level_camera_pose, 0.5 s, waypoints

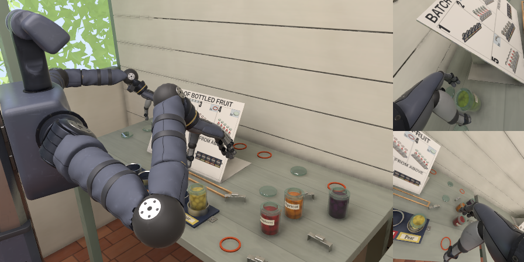R 4 458 870, 0 100 0, 88 0 48, 96, tips 15 -12 123, 21 106 124, 4 106 125, -13 107 122, -28 104 102. L -219 601 1575, 0 100 -1, -100 0 2, 79, tips 15 0 124, 24 -93 125, 6 -94 125, -10 -40 66, -21 -39 59. Base. Camera 700, -2 40 92, 100 6 0
R501614467500600500588500548096t500500500i500500500m500500500r500500500l500500500 L445650644500600499400500502079t500500500i500500500m500500500r500500500l500500500 B500500500

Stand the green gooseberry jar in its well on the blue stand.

L445658644500600499400500502079
